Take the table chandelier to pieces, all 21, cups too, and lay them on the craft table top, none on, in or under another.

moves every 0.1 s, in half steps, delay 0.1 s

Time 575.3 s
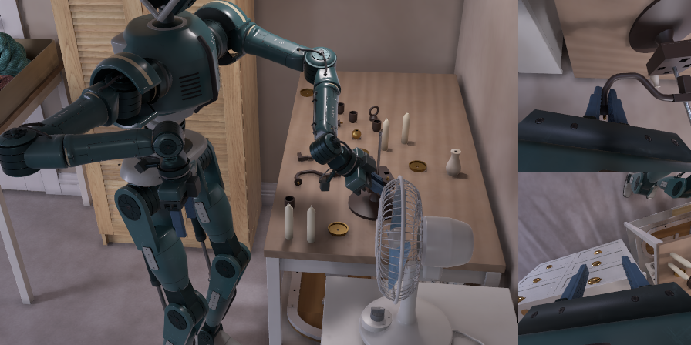C533 R453721539509600496520502598060e373669536 L572742599572568511508475597013e535683665

L452498544499504527500e525492555
L449502555500506529500e526496565
L443504563498506532500e526498572
L441504566498506532500e523500575
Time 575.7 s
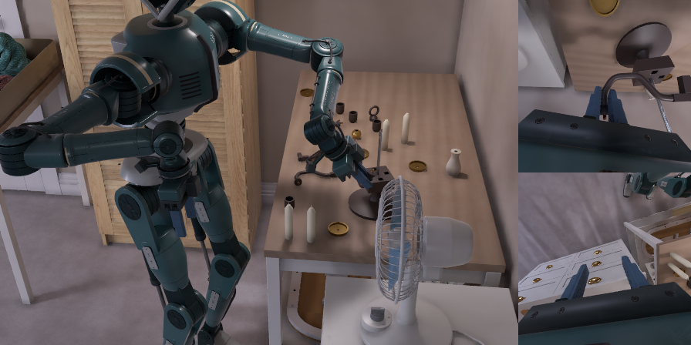C533 R453721539508600496520502598060e373668536 L560741609556582507517480597013e542680681

L443500565498506532500e519498576
L446502569498506532500e513504577
L451504571498504532500e510504580
L461508577500504529500
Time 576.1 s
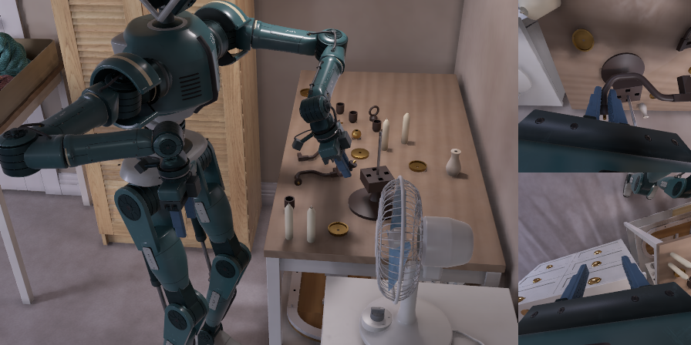C533 R453720539509600496520502598060e373669536 L549741623537593502525488596013e545681698

L473514582499504527500
L478514585499504527500
L477516589499506527500
L478514587499506527500
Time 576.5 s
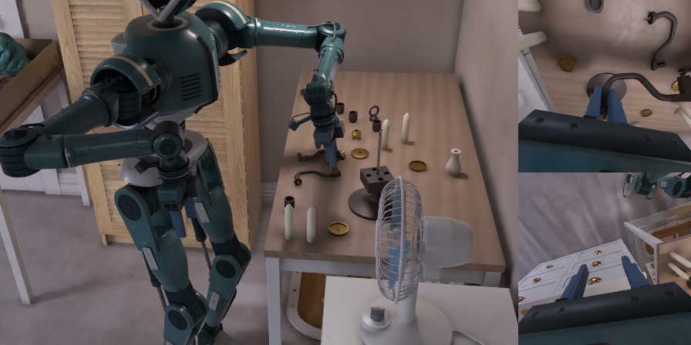C533 R453721539509600496520502598060e373669536 L543744640517598500530495595013e544682718

L480512586499504527500
L482510586499504525500
L481510588499504525500
L481510588499504527500
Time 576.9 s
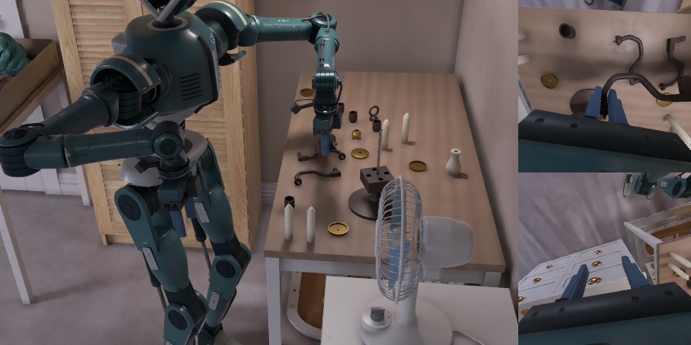C533 R453721539509600496520502598060e373669536 L538747659498600498534503594013e537682738

L481510588499506527500
L481510588499506525500
L478512587499504525500
L480514586499504525500
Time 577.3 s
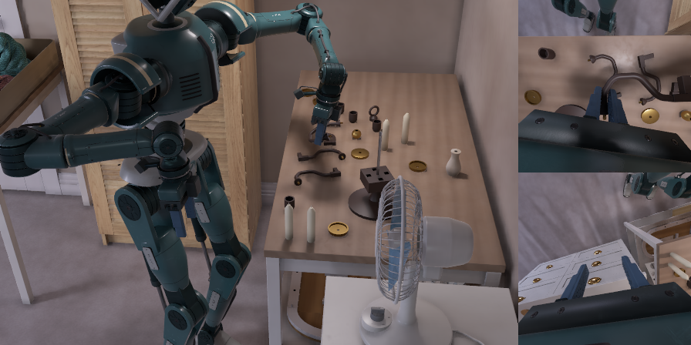C533 R453721539509600496520502598060e373669536 L534749678479598496536512593013e526679754

L484514585500504523500
L486518585501504520500
L487524582500504516500
L489526582500502515500
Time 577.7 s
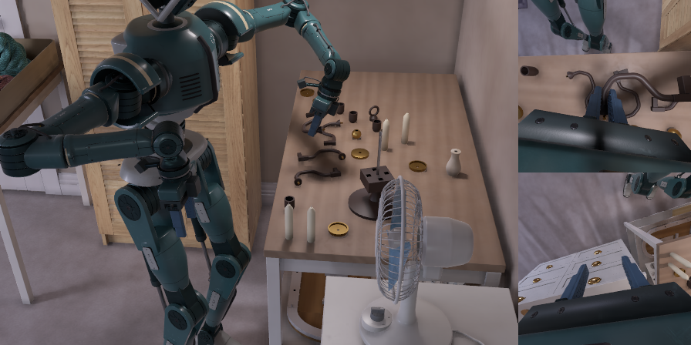C533 R453721539509600496520502598060e373669536 L530753696463593496536519591013e517676763

L491526579499502513500
L490524575499502513500
L488522572501504512500
L490520563501502512500
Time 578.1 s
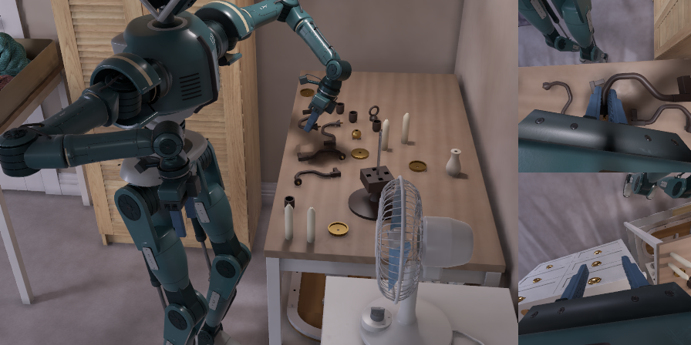C533 R453721539509600496520502598060e373669536 L528758712454589495536524590013e511674768

L491520558501502510500
L491520552500502508500
L495522543502502506500
L498524530502500506500
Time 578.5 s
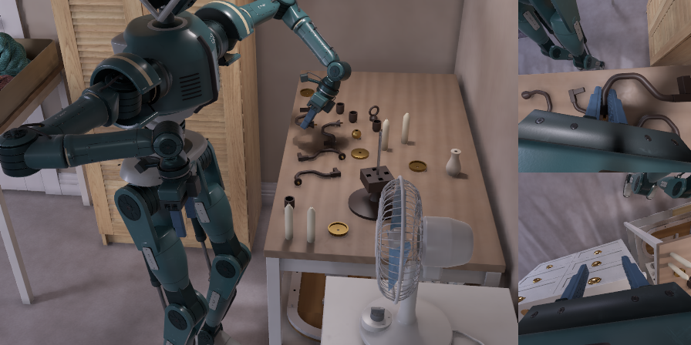C533 R453721539509600496520502598060e373669536 L526763724448585495535527590013e509673769

L498526517
L498528509
L497526505
L499524502
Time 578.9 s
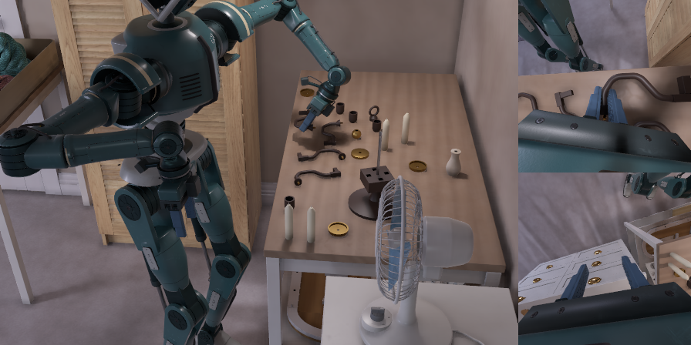C533 R453721539509600496520502598060e373669536 L526769728446584495535527590013e511675768

L501520502
L500514500
L502510499
hold
